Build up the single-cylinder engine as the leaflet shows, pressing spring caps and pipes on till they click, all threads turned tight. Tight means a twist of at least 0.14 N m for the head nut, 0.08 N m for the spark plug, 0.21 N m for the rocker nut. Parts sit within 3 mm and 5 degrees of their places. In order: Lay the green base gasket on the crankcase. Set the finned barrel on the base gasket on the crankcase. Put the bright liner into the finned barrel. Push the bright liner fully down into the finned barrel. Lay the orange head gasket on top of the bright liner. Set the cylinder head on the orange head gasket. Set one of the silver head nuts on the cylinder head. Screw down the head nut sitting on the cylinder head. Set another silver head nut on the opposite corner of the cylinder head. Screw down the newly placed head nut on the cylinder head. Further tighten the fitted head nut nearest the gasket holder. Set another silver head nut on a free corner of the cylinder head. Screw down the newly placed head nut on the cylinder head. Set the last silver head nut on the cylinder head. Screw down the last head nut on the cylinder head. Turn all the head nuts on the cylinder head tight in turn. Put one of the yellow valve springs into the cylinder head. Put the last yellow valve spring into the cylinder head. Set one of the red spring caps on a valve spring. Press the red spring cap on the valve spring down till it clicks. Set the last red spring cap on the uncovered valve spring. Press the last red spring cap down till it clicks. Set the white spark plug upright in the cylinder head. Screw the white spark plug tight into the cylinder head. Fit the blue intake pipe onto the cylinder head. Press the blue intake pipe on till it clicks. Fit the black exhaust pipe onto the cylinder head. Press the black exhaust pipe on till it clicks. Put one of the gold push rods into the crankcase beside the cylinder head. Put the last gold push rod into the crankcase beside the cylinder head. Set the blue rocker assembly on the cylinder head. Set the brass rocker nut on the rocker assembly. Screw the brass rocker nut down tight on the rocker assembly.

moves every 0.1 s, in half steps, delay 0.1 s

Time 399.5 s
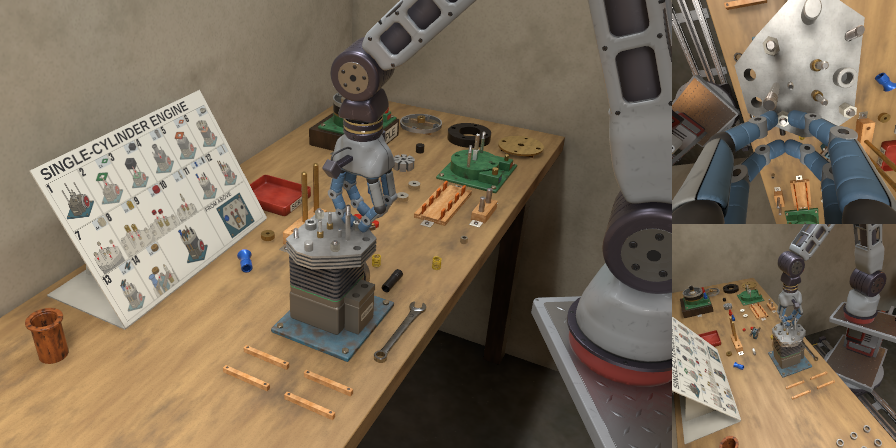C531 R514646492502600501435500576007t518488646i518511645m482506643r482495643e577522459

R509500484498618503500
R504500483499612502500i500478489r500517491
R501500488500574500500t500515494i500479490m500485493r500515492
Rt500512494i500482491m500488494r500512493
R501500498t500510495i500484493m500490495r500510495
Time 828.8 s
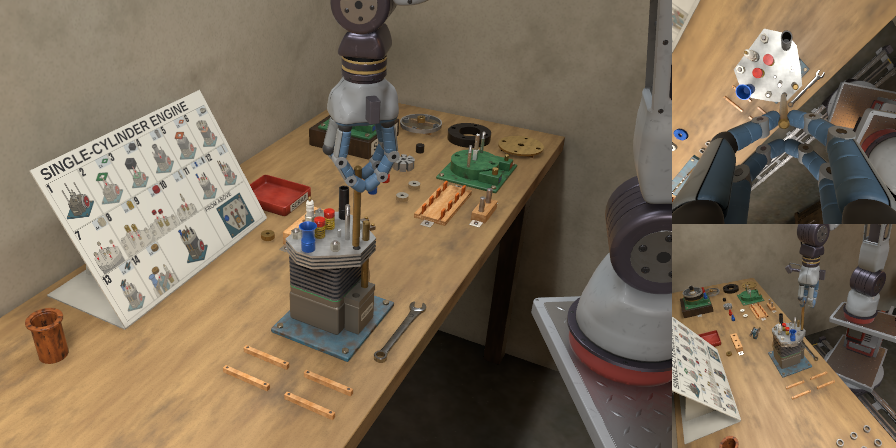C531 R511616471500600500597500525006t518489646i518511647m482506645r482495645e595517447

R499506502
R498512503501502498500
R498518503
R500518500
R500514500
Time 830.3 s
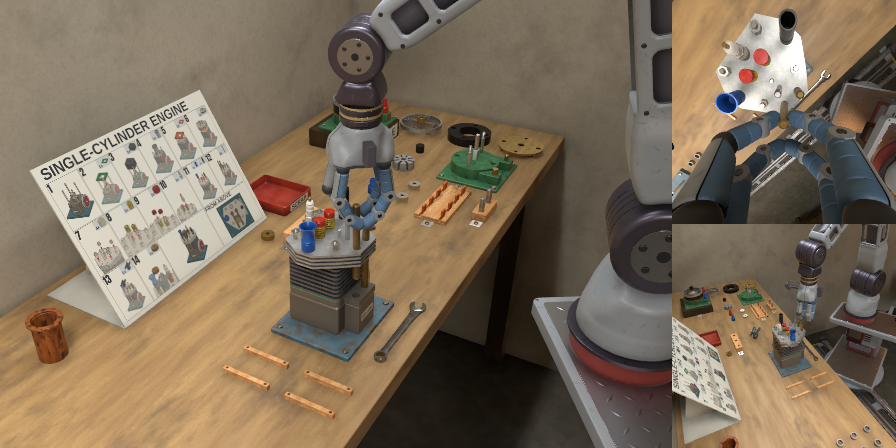C531 R511635471501600501597499524006t518489646i518511646m482506645r482495645e585519450

R500548500
R500534500
R500522500
R500512500
hold
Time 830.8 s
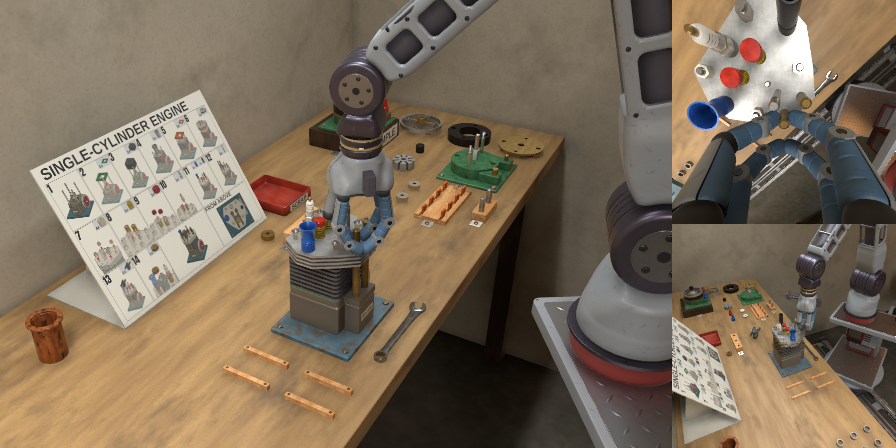C531 R511643471501600501597499524006t518489646i518511646m482506645r482495645e580520451

hold
Rt500510496i500485494m500487494r500513494
Rt500503498i500495498m500496498r500504498
Rt500499500i500501500m500501500r500499500
hold
Rt500499500m500501500r500499500
Rt500499500i500500499
Rt500497500i500502500m500502500r500498500
Rt500494500i500507500m500508500r500491500
Rm500509501r500490501
Rt500497500i500504500m500508501
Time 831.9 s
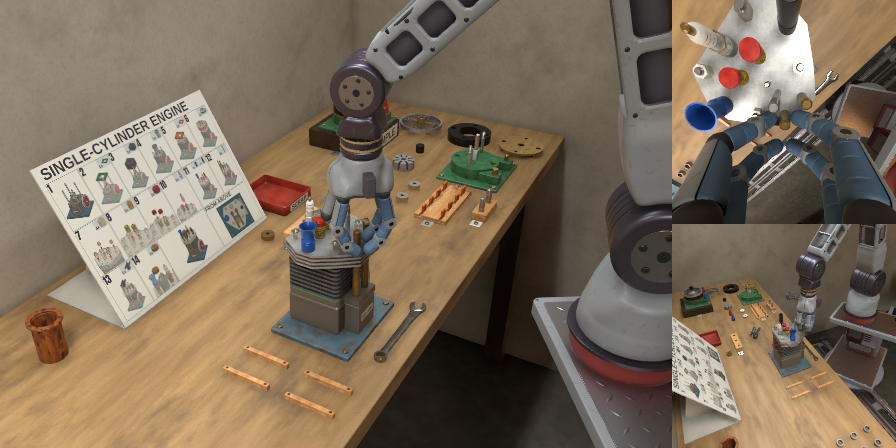C531 R511644471501600501597499524021t518482646i518519647m482514646r482485646e580520451

Ri500501500m500505501r500495501
Ri500499500
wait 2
R500480500t500497500i500503500m500504500r500496500
R500456500t500493500i500507500m500507500r500493500
R500424500t500490500i500510500m500510500r500490500
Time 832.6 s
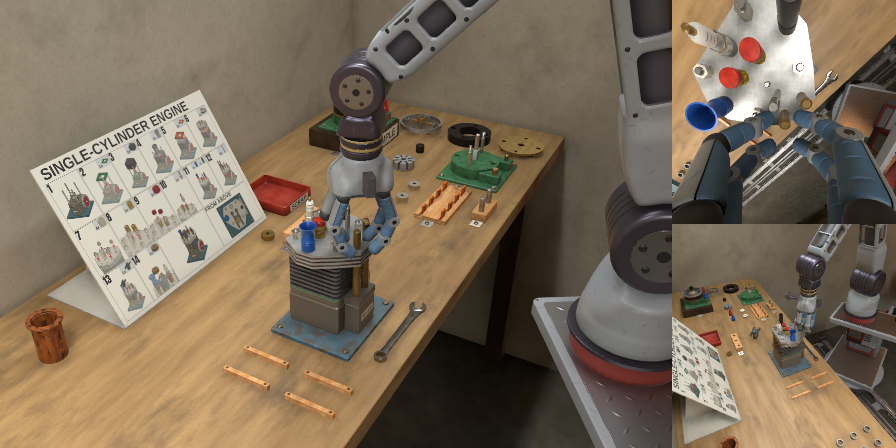C531 R511639471501600501597499524026t518479646i518521647m482520647r482480647e583519450

R500408507500496500500t500489500i500511500m500512500r500488500
R502418528500480500500t500489500i500511500m500512500r500488500
R501448554498464499500r500492500
R501484586498444499500t500496500
R503510612500428500500
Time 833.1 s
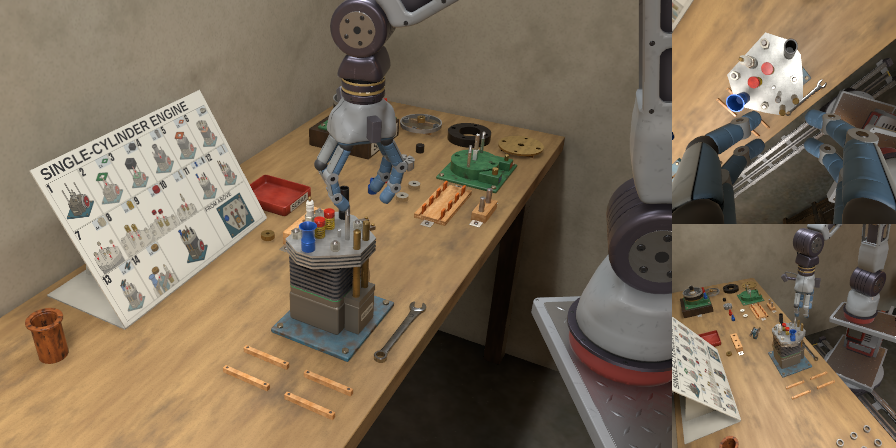C531 R511623479500600501591500541052t518466646i518534647m482534647r482466647e590518451

R504526624501418498500
R504528624501416498500
R502530623500416500500
R502530623502418501500
R503536622502418501500
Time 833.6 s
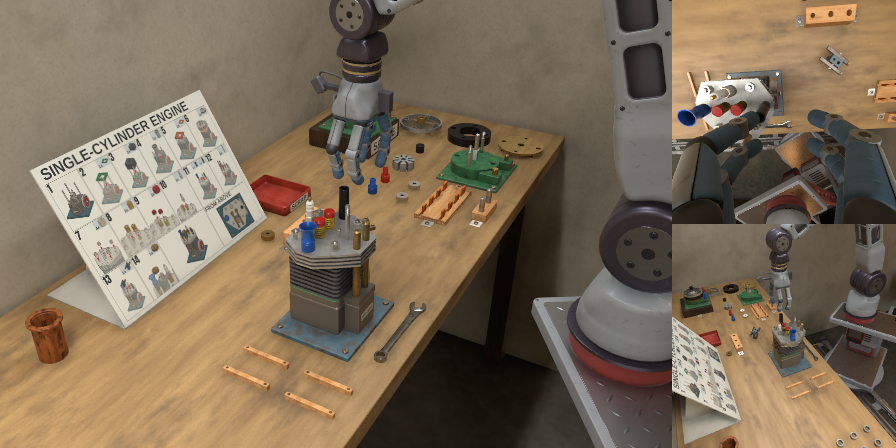C531 R512629510500600499540501591053t518465646i518535647m482535647r482466647e579522465

R504542617503420499500
R503558609501426498500
R501574598501434498500
R501594579500448500500
R503606558502460501500
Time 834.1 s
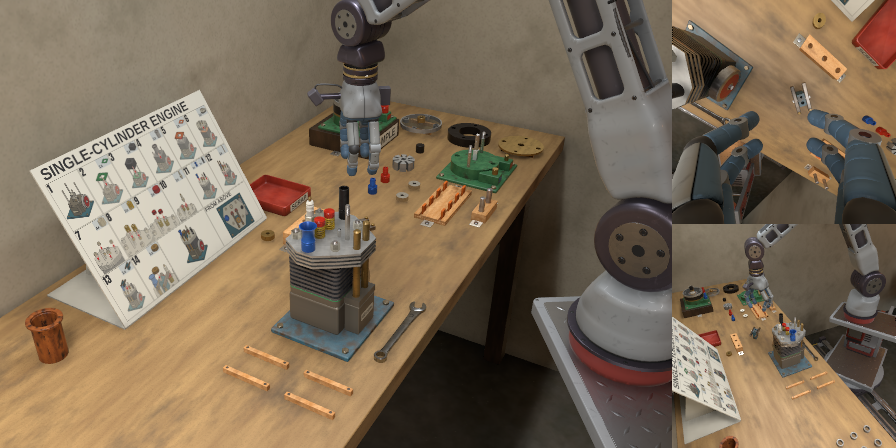C531 R513647540501600499473501596053t518465646i518535647m482535647r482466647e568533484

R501616537502474501500
R500612522502484501500
R500590510
R501560503
R500528500
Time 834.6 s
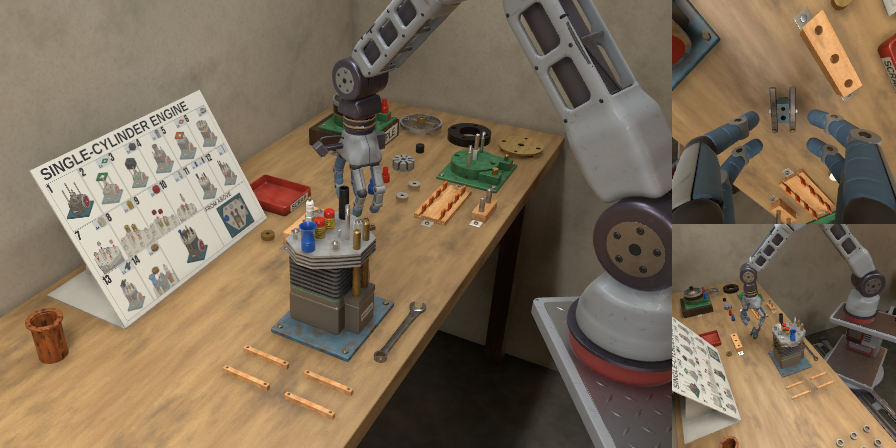C531 R514671546500600499460501592053t518465646i518535647m482535647r482466647e559544496

R501510498
hold
hold
hold
R498516496
R496534495
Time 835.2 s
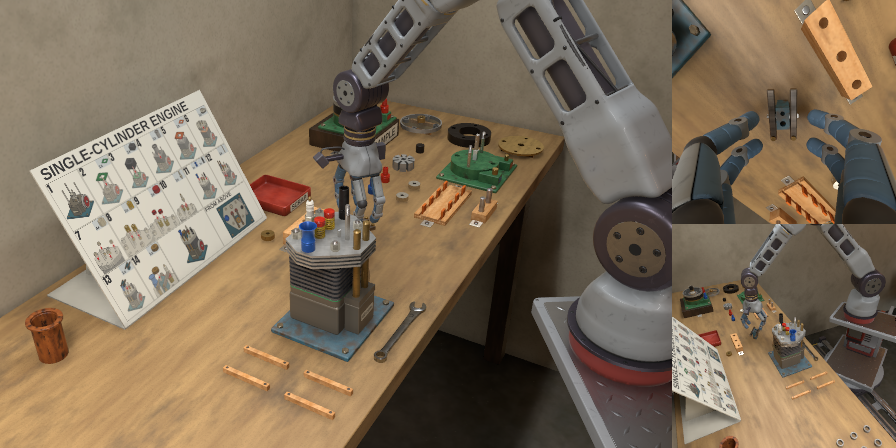C531 R513674546500600500460500592053t518465646i518535647m482535647r482466647e558545497

R498544496
R500538500
R500524500
hold
hold
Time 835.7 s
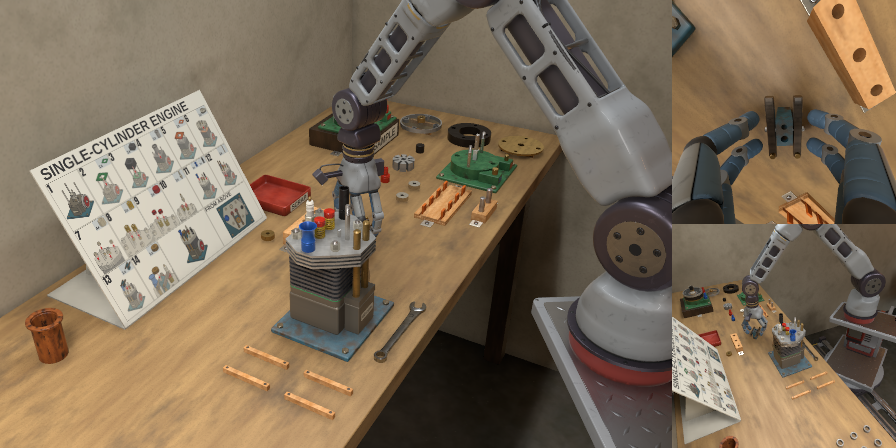C531 R513682545500600500460500592053t518465646i518535647m482535647r482466647e556548499

R500500500t500502500i500498500m500498500r500502500
Rt500505500i500495500m500495500r500505500
hold
Rt500505500i500495500m500495500r500505500
Rt500505500i500495500m500495500r500505500
Rt500505500i500495500m500495500r500506500
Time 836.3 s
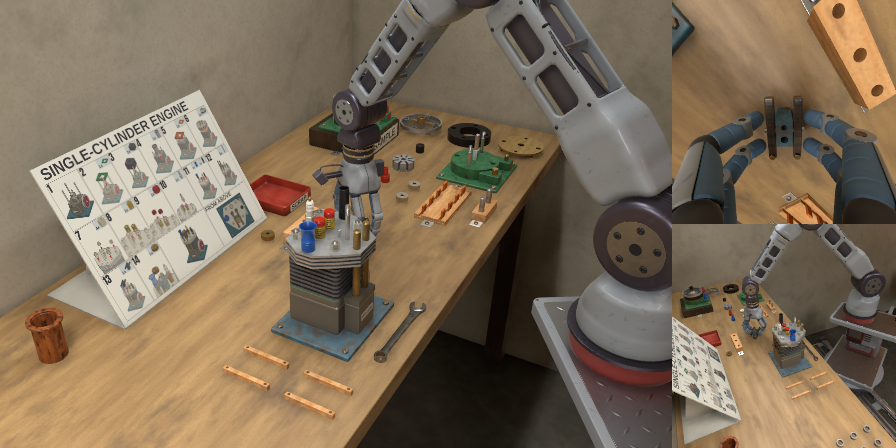C531 R513682545500600500460500592041t518471647i518529647m482529647r482471647e556548499

Rt500505500i500495500m500495500r500506500
Rt500502500i500499500m500495500r500506500
Rt500504499i500493498m500494498r500506498
Rt500510497i500483495m500484495r500515495
Rt500517494i500474491m500475491r500524491
Rt500518494i500474491m500475491r500525491
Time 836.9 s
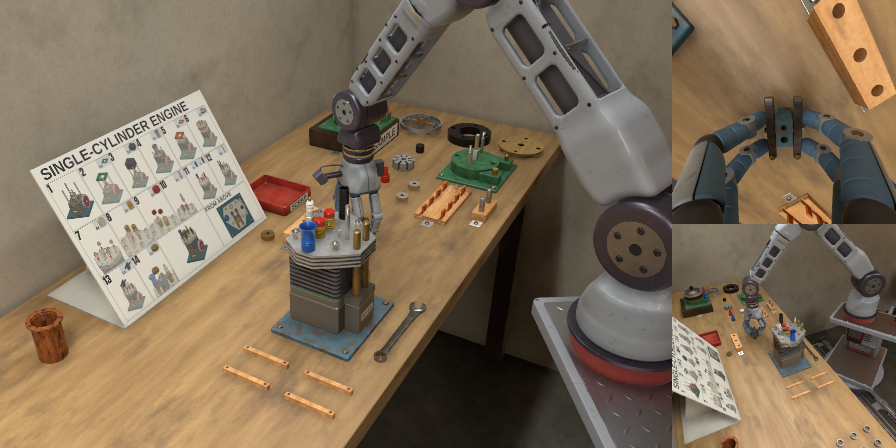C531 R513682545500600500460501592034t518475646i518525646m482526646r482475646e556548499

Rt500517494r500525490
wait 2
R500482500
R500458500
R500422500
R500394500
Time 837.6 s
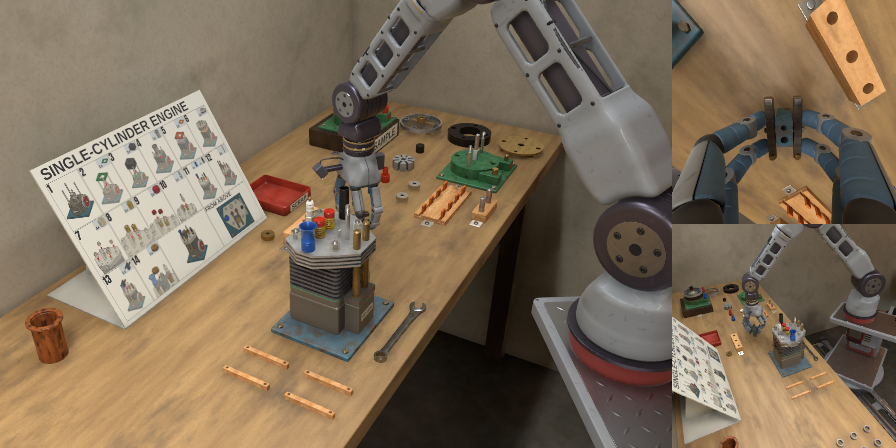C531 R513674545500600500460501592034t518475646i518525646m482526646r482475646e558544496

R498376499
R499374494501502498500
R497376476500510500500
R496382456500518500500
R493398429498530499500
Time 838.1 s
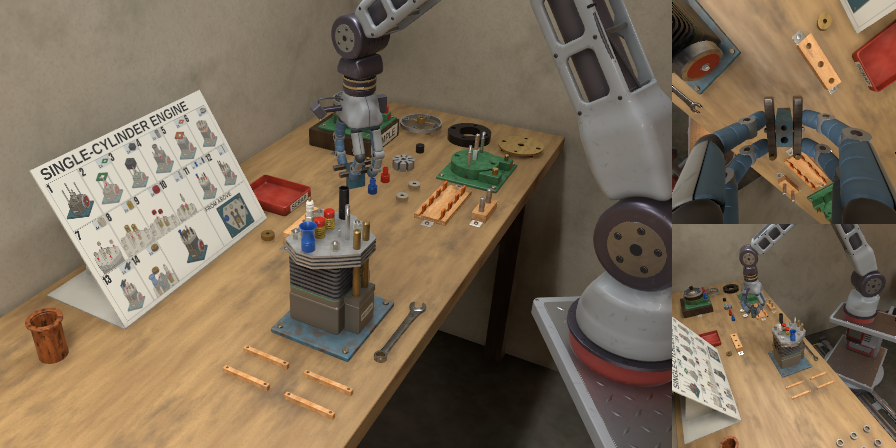C531 R513642541500600500467500594034t518475646i518525646m482526646r482475646e569531482

R489414410498538499500
R488430394499544502500
R488444387499548502500
R488456380499550502500
R488462377499552502500
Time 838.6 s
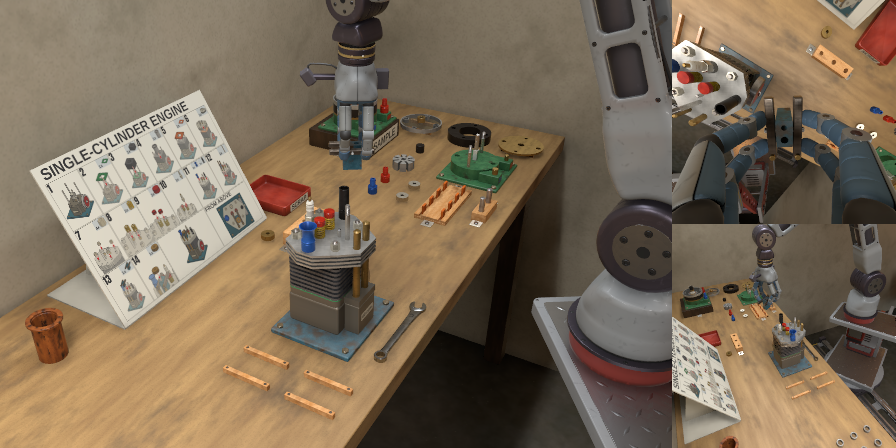C531 R510625514500600500506500600034t518475646i518525646m482526646r482476646e580522463

R488464377499554502500
R487468379497552501500
R489476393498546499500
R491490414500538500500
R493512447499524502500
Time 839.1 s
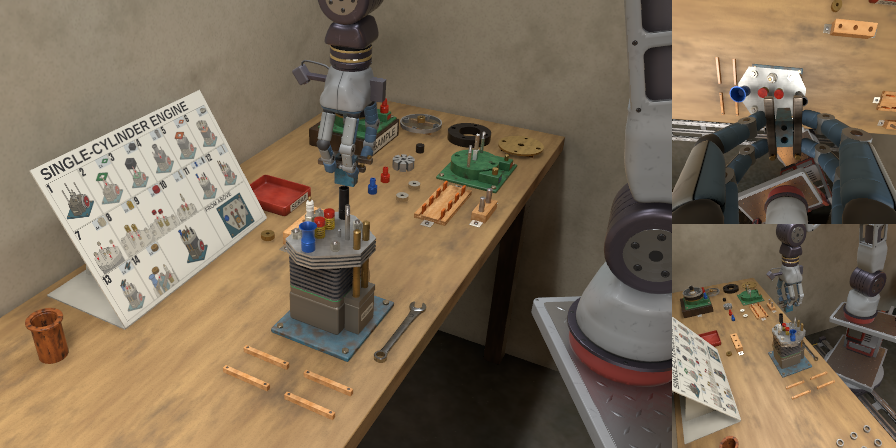C531 R507618485500600501547499588034t518475646i518525646m482526646r482476646e588518452

R497528473
R497524493498504499500
hold
hold
hold
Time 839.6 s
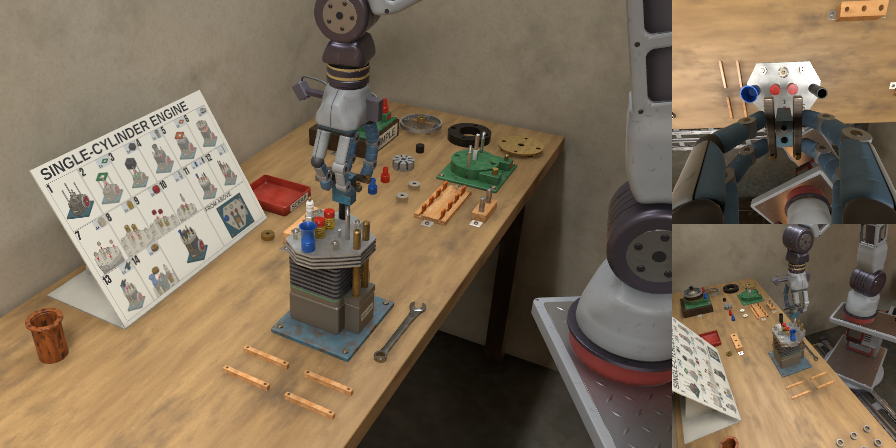C531 R506622482500600501551499586034t518475646i518525646m482526646r482476646e586518451

hold
R499508502
R498516503501500503500
R499520502
R500518500
hold
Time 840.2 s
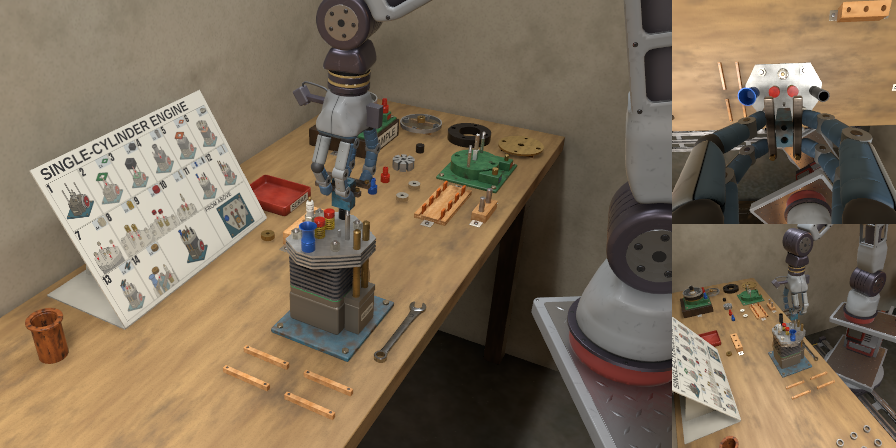C531 R506626482499600501551500586034t518475646i518525646m482526646r482476646e585519452

R500504500
hold
hold
R500510500
R499524502
R499534502
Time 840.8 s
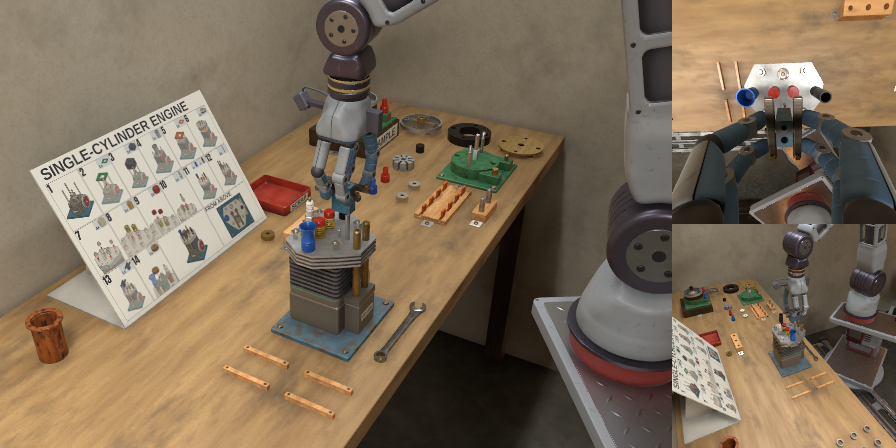C531 R506628482499600501551500586034t518475646i518525646m482526646r482476646e584519452

R500536500
R500538500
R498538499
R500532500
R500522500
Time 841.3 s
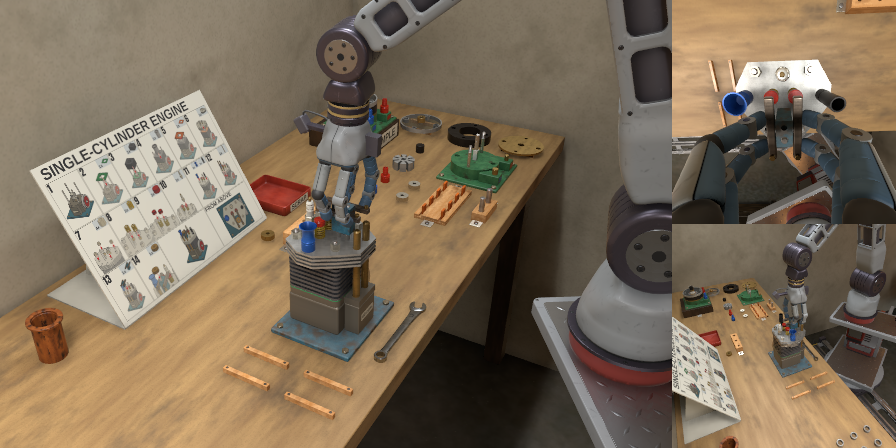C531 R506638482499600501551500586034t518475646i518525646m482526646r482476646e579521454

R499510502
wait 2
R498502499t500513496i500481494m500481494r500518494
Rt500504499i500493499m500493499r500506499
Rt500499500i500500501m500500501r500500501
R499502502i500501500m500501500r500499500
Rt500499500
Rt500499500i500500499m500500499r500500499
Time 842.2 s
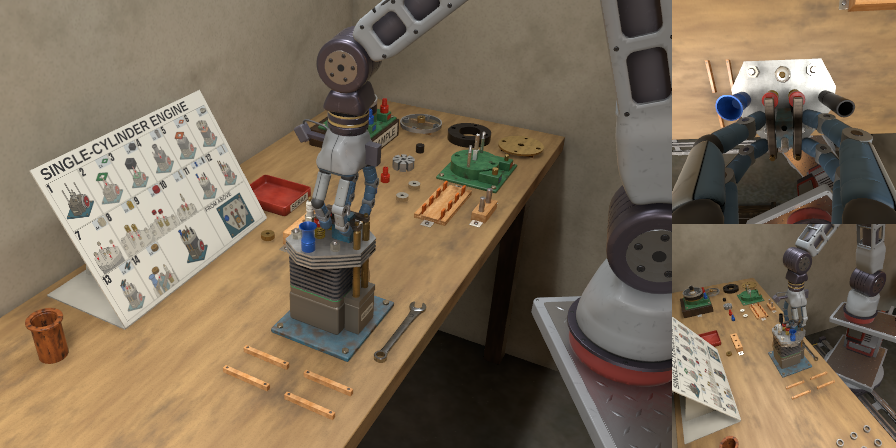C531 R506639482499600501551500586038t518473646i518527647m482528647r482474647e578521454

R500502500t500497500i500502500m500502500r500498500
Rt500495500i500505500m500505500r500494500
Rm500505500r500494500
Rm500503500r500496500
Ri500501500
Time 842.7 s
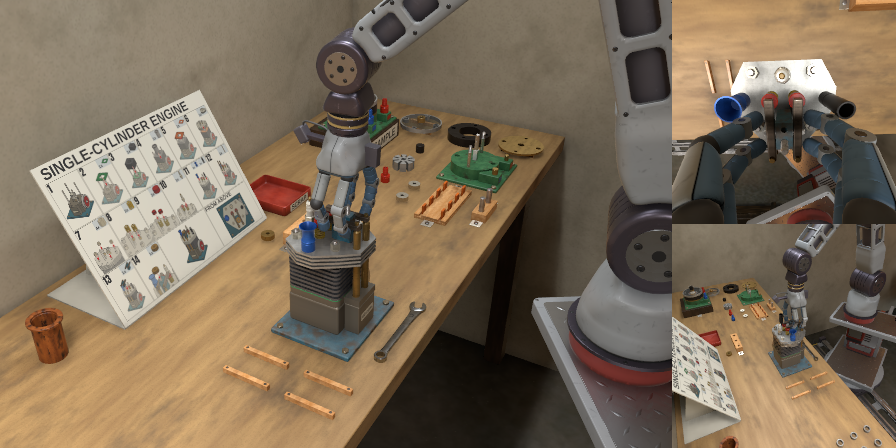C531 R506640482498600501551500586048t518468646i518532647m482532646r482468646e578521455

hold
hold
R500478500t500503500i500496500m500497500r500503500
R500452500t500505499i500492498m500493499r500507499
R499422502500498500500t500521494i500470490m500470491r500530491
R497408505500490500500t500501500i500498500m500499500r500501500
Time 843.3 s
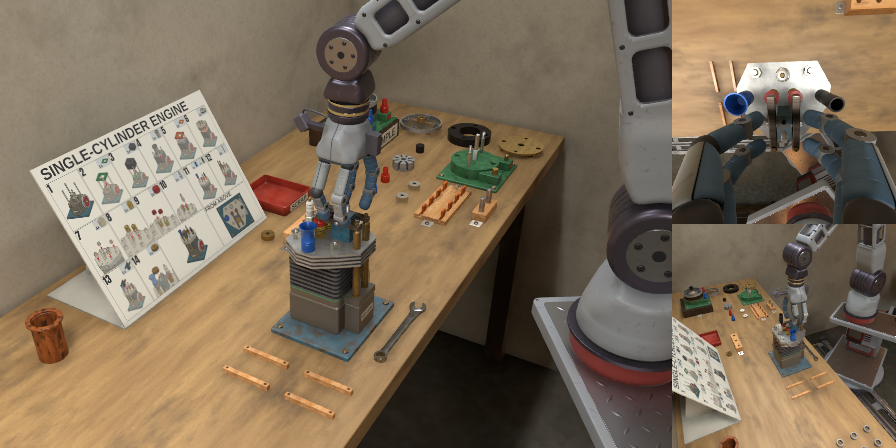C531 R506628482498600501550500587020t518480644i518516643m482517643r482483643e583519453

R486428524500468500500t500508499i500490498m500489498r500511498
R474466545501444498500t500491503i500514504m500513504r500487504
R462506561501422498500i500509502
R458528571500410500500
R455542576501404498500
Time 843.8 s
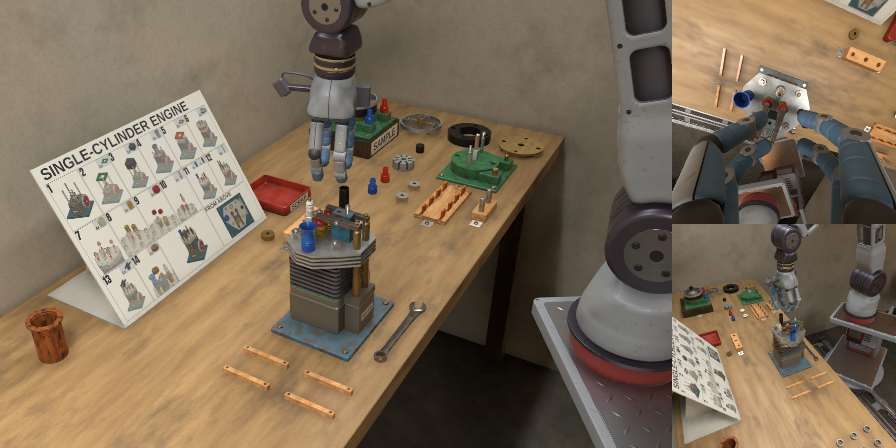C531 R499624494498600500500500600036t518473646i518526646m482526646r482474646e577521458

R455544576501402498500
R454544573500402500500r500499500
R454544573502404501500
R454542573502402501500
R456544574502402501500
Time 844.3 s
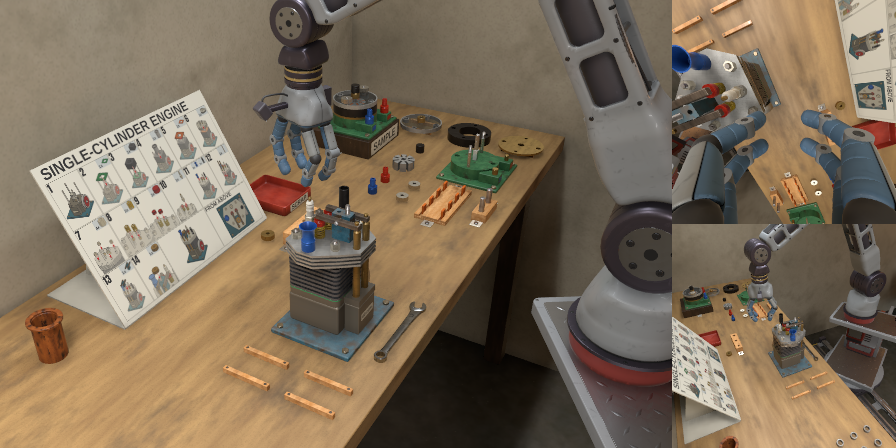C531 R487635513500600499423500564038t518473646i518527646m482527647r482473647e561531471

R456544574502402501500
R456542574503404499500
R454544573503404499500
R454544573502404501500
R454544573502402501500
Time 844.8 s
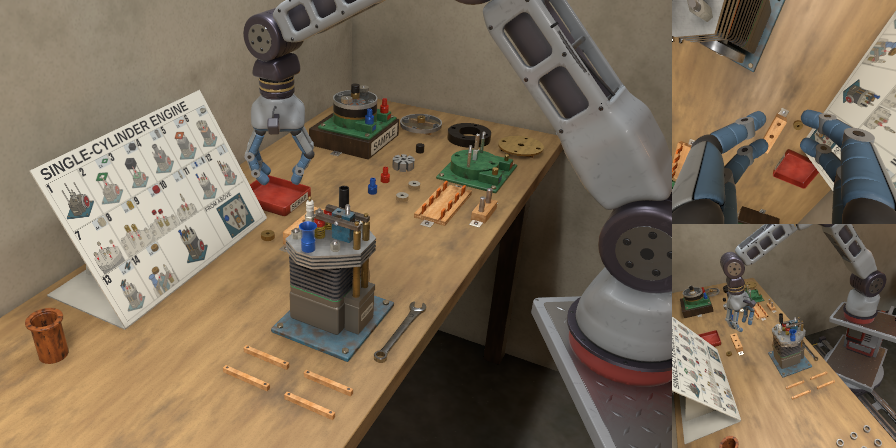C531 R475646533500600499401500483038t518473646i518527646m482527647r482473647e547546485

R456548571502404501500
R458564571502406501500
R460582565502414501500
R469604549502434501500
R480612532502456501500
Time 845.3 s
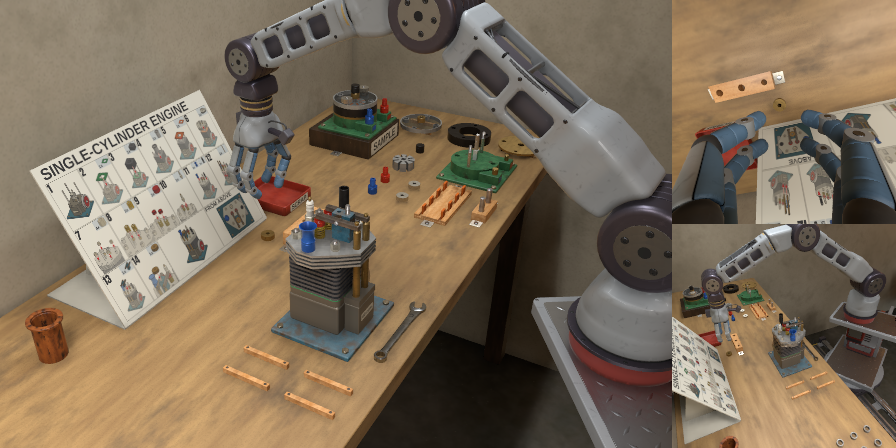C531 R465665550501600499441500419038t518473646i518527646m482527647r482473647e535567497

R491594516502478501500
R497566505502492501500
R498532499
R498512499
R500500500
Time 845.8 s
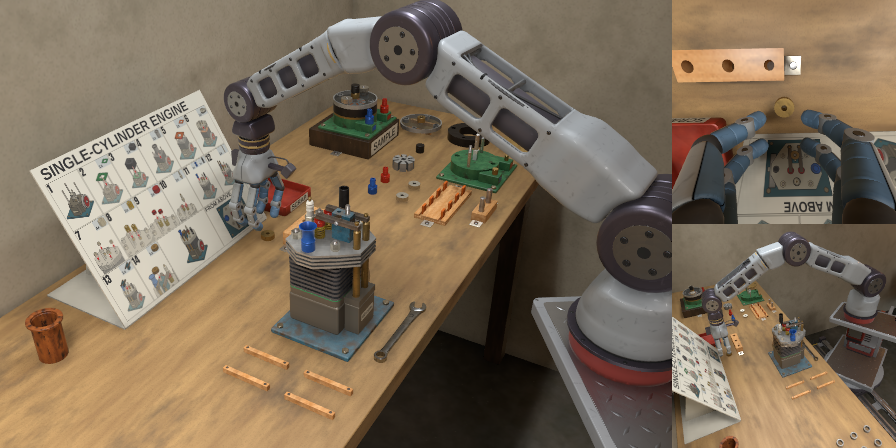C531 R464680552500600500450500413038t518473646i518527646m482527647r482473647e531576500

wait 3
R501518498
R504538498
R504546498
R501534498
R500520500
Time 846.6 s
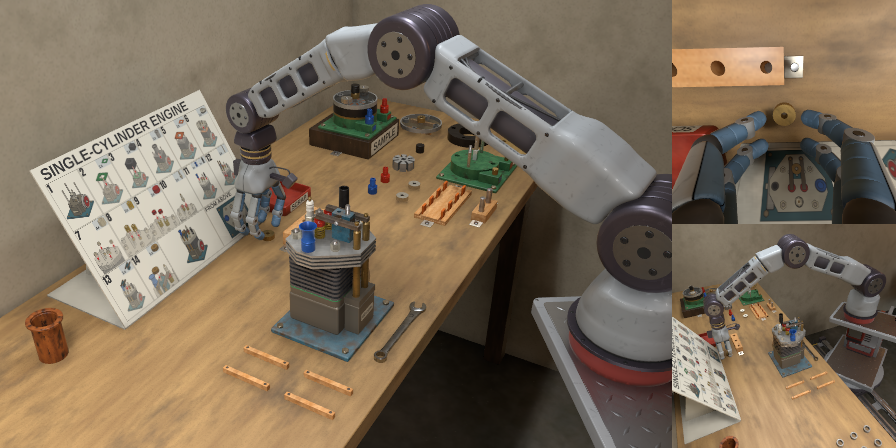C531 R464687552500600500450500413038t518473646i518527646m482527647r482473647e530579501

R500508500
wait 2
Rt500503500i500497500m500497500r500503500
Rt500504500i500496500m500495500r500505500
Rt500504500i500496500
Rt500504500i500496500m500495500r500505500
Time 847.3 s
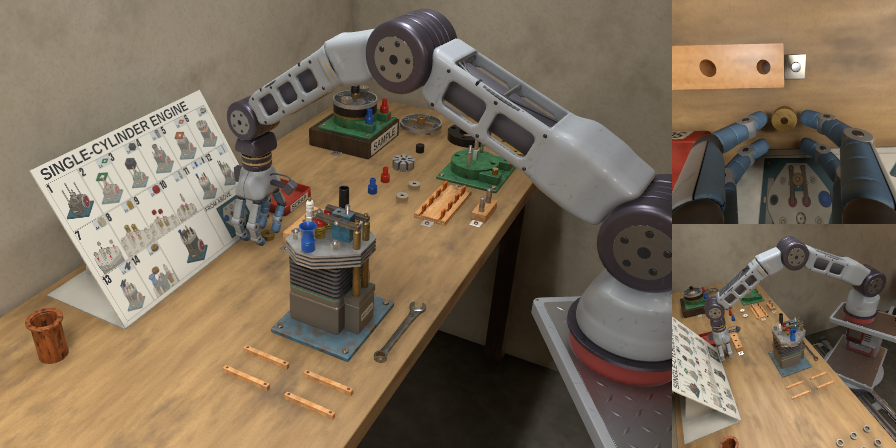C531 R464689551500600500450500413031t518476646i518524646m482523647r482476646e530579502

Rt500504500i500496500m500496500r500504500
Rt500505499i500492498m500492498r500508498
Rt500519492i500472488m500472487r500528487
Rt500502499i500496499m500496499r500504499
Rt500512496i500484495m500488496r500512496
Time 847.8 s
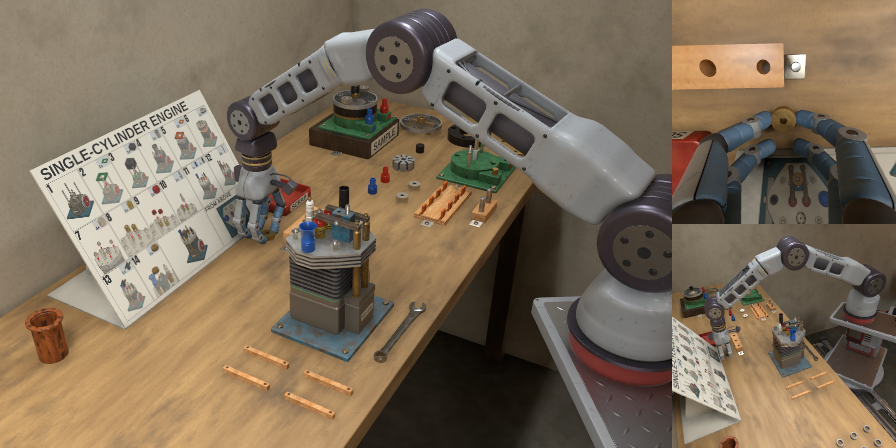C531 R464689551500600500450500413022t518481646i518518645m482507641r482493641e530579502

Rt500520492i500474488m500486494r500514494
Rt500518493i500476489m500486493r500514493
Rt500514495i500480492m500493497r500507497
Rt500510497i500485495m500498500r500502500
Rt500508498i500489497m500502501r500498501
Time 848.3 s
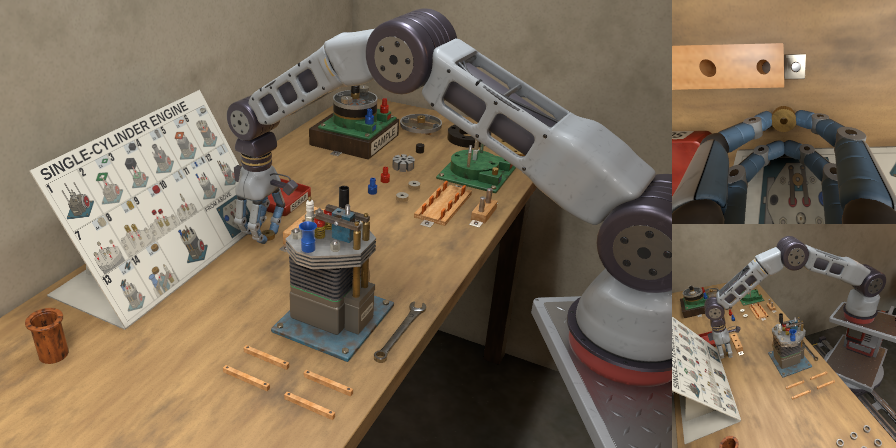C531 R464689551500600500450500413021t518481646i518519646m482506642r482494642e530579502

Rt500506499i500492498m500504502r500496502
R500490500t500504499i500495499m500506502r500494502
R500476500t500503499i500495499m500506502r500494502
R500448500i500496499m500506502r500494502
R500416500t500503499i500497499
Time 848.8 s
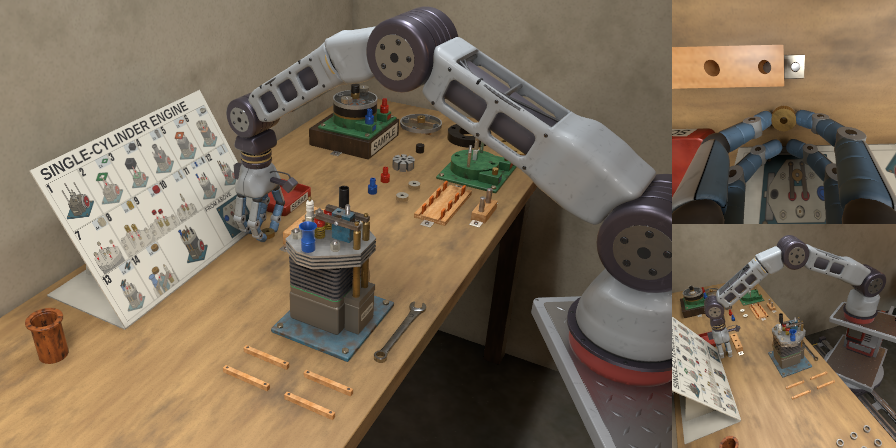C531 R464685551500600500450500413023t518481647i518520647m482512645r482488644e531577501

R504390491500496500500t500502499m500503501r500497501
R513382475498486499500
R527390451498474499500i500497499
R540404428498462499500m500501500r500499500
R549418412501454498500
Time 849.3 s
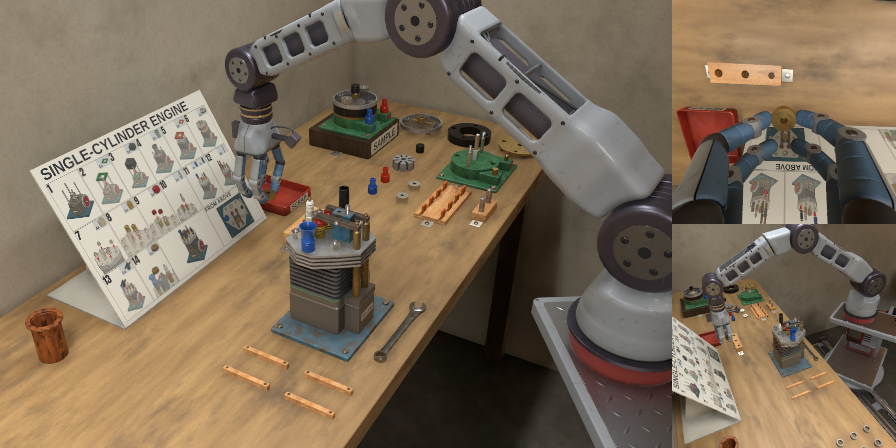C531 R469656542500600500466500406024t518480646i518520647m482515646r482484646e540556491

R554430404499448497500
R555436399499446497500t500502500m500501501r500499501
R556438398499446497500
R556438398499446497500
R556438398499444497500
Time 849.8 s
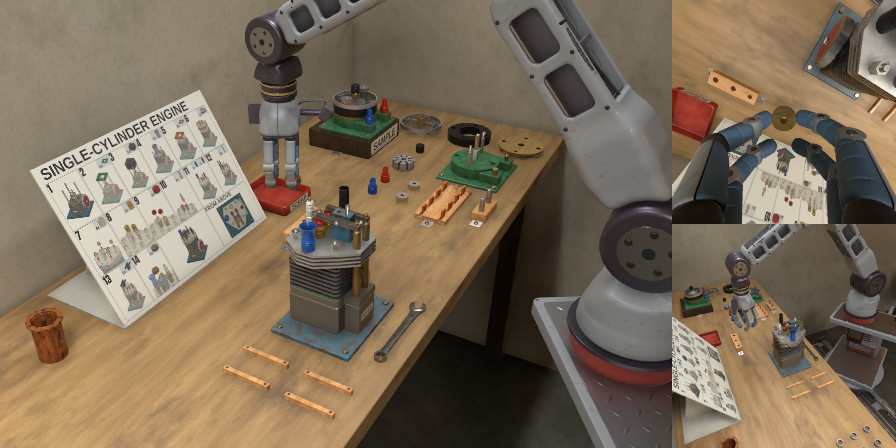C531 R483638516501600501513500401024t518480647i518520647m482517647r482483647e556534473

R556438398499444497500
R556438398499446497500
R555440399499446497500
R555440399499446497500i500498499
R550462410501452498500
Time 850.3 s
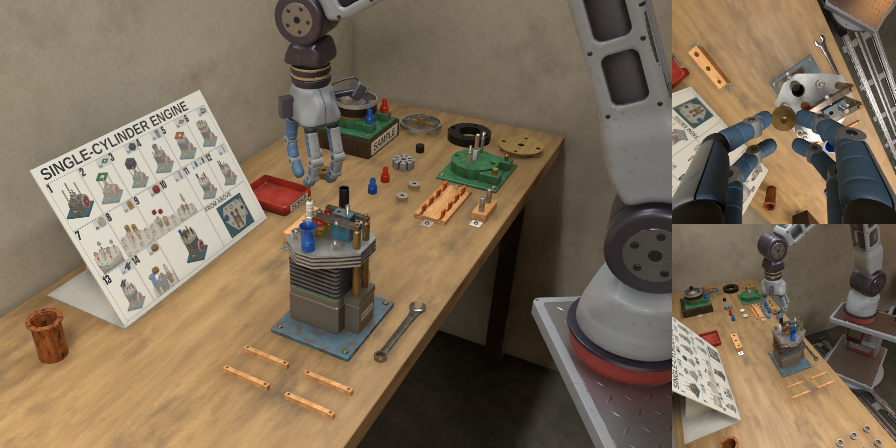C531 R497624492502600502555500416024t518480647i518520647m482517647r482483647e577521456

R540496428500462500500
R525528454498476499500
R511542476498488499500
R502538494
R501520498
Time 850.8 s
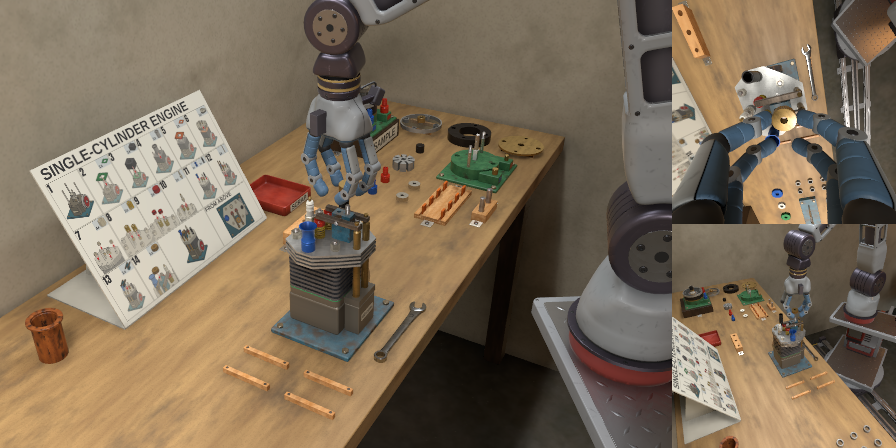C531 R504627479502600503574500433025t518480647i518521646m482517647r482483647e582520452

hold
R500500500
hold
hold
R499504502498500503500
R499508502497500505500i500498500
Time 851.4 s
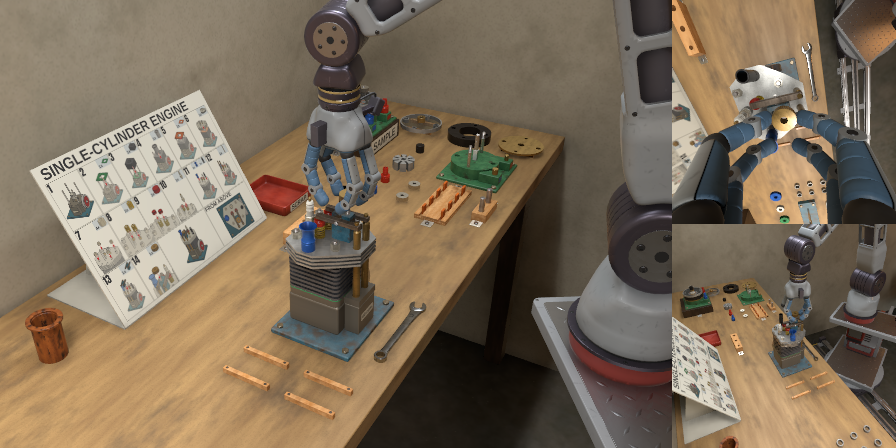C531 R504629479501600502574500432025t518480647i518521646m482517647r482483647e581520452

R501510503497500505500
R502512501
R500516500
R498518499
R500512500
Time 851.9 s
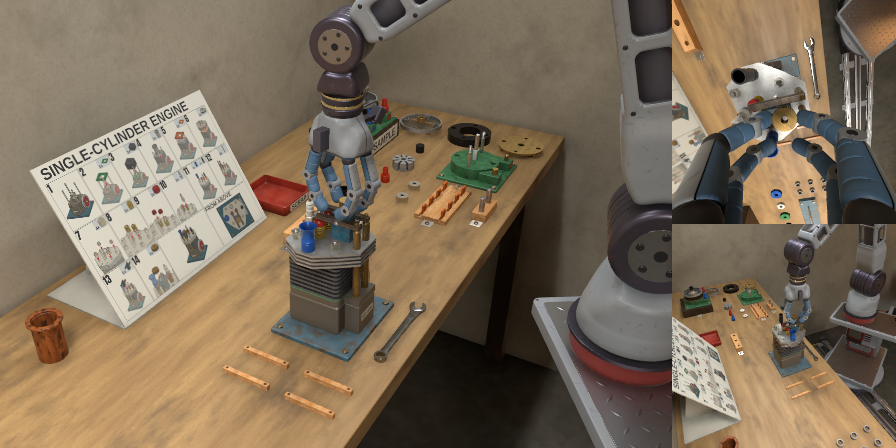C531 R504632479499600500574501432025t518481647i518522647m482517647r482483647e581520453

Ri500497499
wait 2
R498504499499504497500
R497506501499512497500
R496506502499532497500
R495502507500554500500
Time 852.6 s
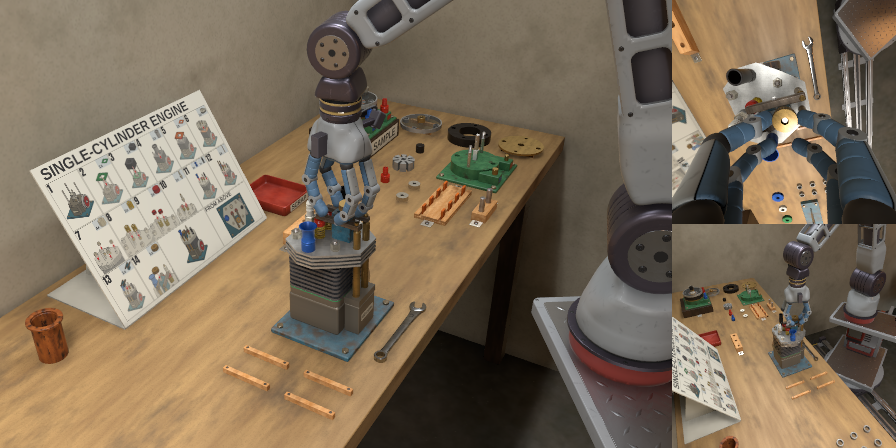C531 R504633479500600500569500428024t518481647i518521647m482517647r482483647e579520453

R494502513500584500500
R494500515500608500500
R496500517500620500500
R500500517500624500500
R505500518499624502500
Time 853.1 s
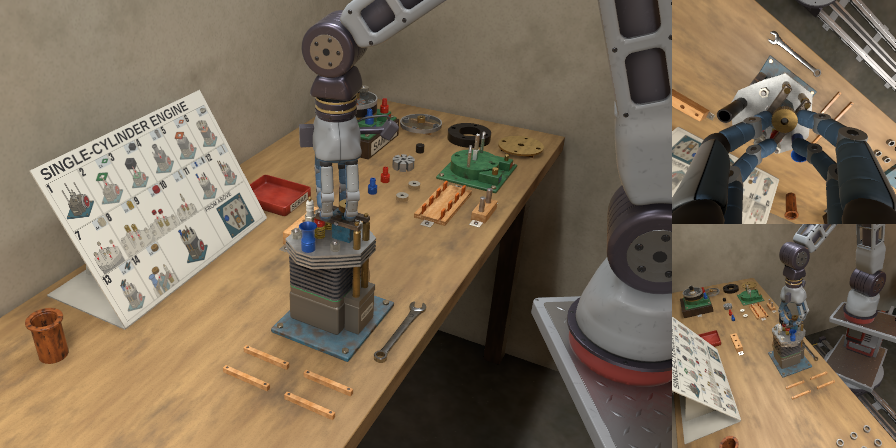C531 R503634483501600500479500402025t518480647i518521647m482517647r482483647e577521455

R507500517499624502500
R513498514500624500500
R516500511500624500500
R517500507500624500500
R518500503500624500500
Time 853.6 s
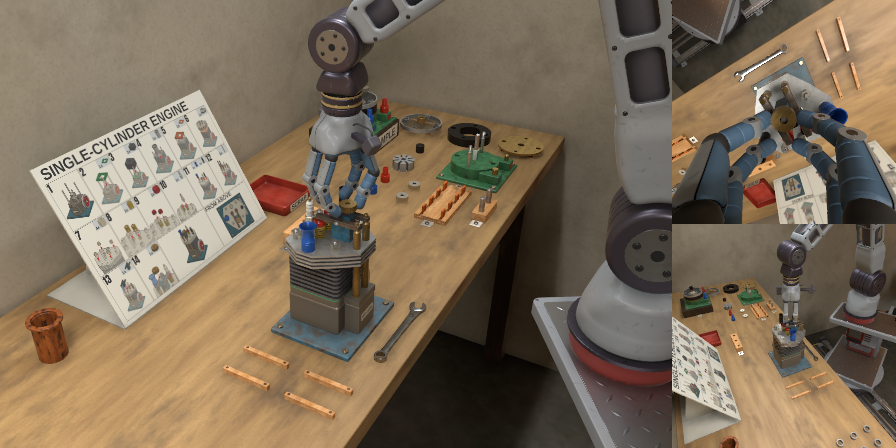C531 R505634486500600500406500465025t518480647i518521647m482517647r482483647e579520455

R517500500500624500500
R518500495500624500500
R516500491500624500500
R514500487500624500500
R510500485500624500500
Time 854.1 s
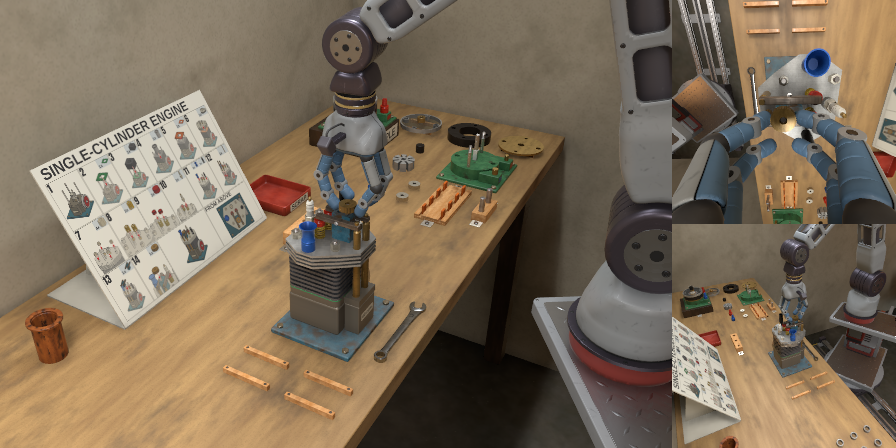C531 R510634484501600500435500576025t518479647i518520646m482517647r482483647e583519454

R507500483500624500500
R503498482499624502500
R500500483499624502500
R497500483500624500500
R493502483500624500500
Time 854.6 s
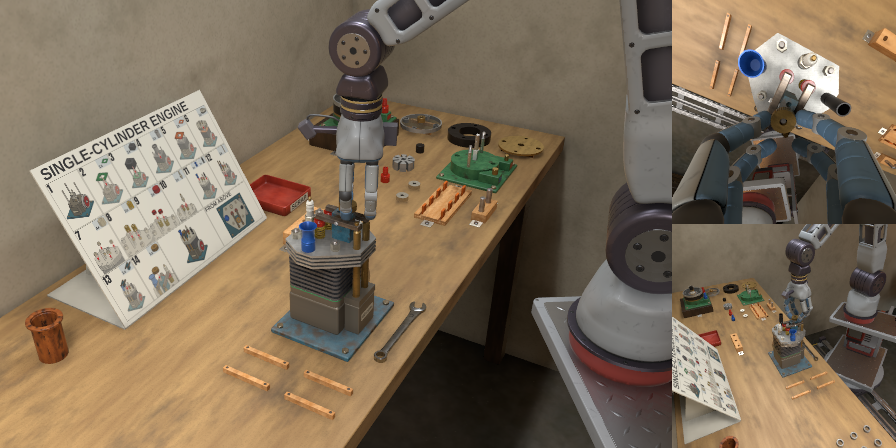C531 R511634480500600500539500592025t518480647i518520646m482517647r482483647e585519452

R489500485500624500500
R485500490498626499500
R483500493498626499500i500498500
R483500496500616500500
R489500498500574500500
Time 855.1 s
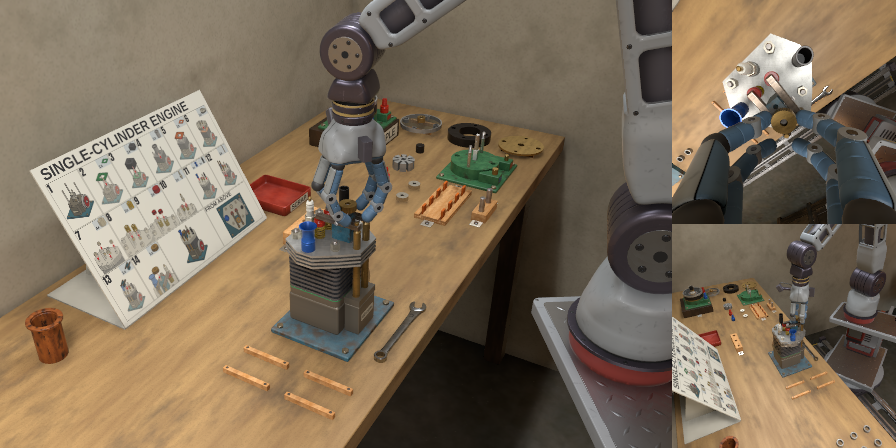C531 R507634477501600500600499507025t518480647i518521647m482517647r482483647e582520452

R496500499500530500500
hold
hold
R503502499500492500500i500498500
R504502501500480500500t500501500i500499500
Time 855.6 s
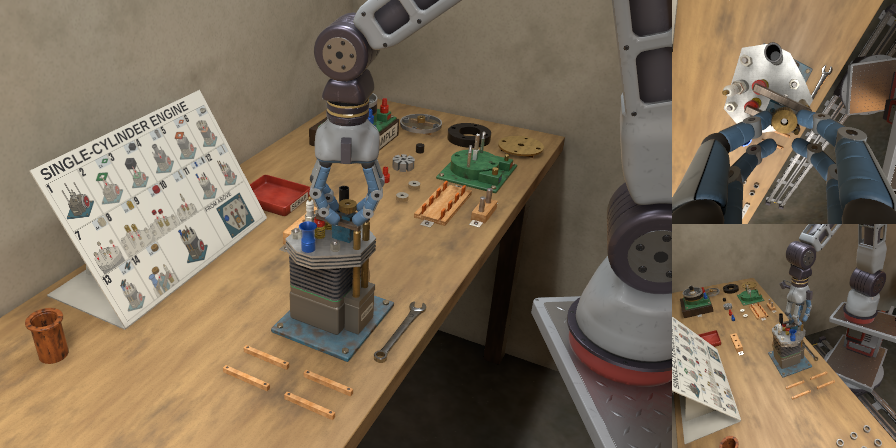C531 R507634477501600500600499496025t518480647i518521647m482517647r482483647e581520452

R509502501500450500500t500499500i500501500
R512502504500420500500m500501500r500499500
R515500506500396500500t500499500i500502500m500502500r500498500
R516498509500382500500t500499500i500502500
R514498512500376500500t500497500i500504500m500504500r500496500
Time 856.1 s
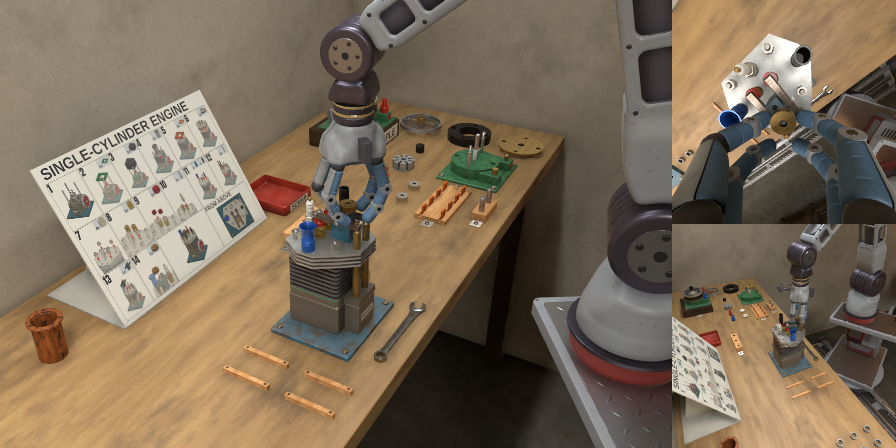C531 R509634478501600500584499555028t518478647i518522647m482518647r482482647e584519452

R509500516500376500500t500495500i500504500m500507500r500494500
R505502518500376500500t500497499i500502499m500506500
R504500519500376500500t500499499i500500499
R499500519500376500500i500499500
R496500517500376500500t500501500
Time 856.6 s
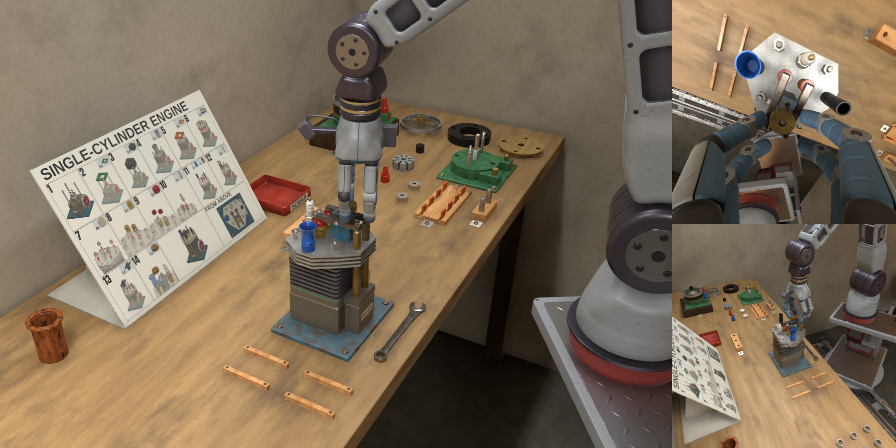C531 R511634482501600500488500599034t518475647i518525646m482524647r482476647e584519453

R490500515500376500500
R488500514500376500500
R485500511500376500500
R483500507500376500500
R481500504500376500500
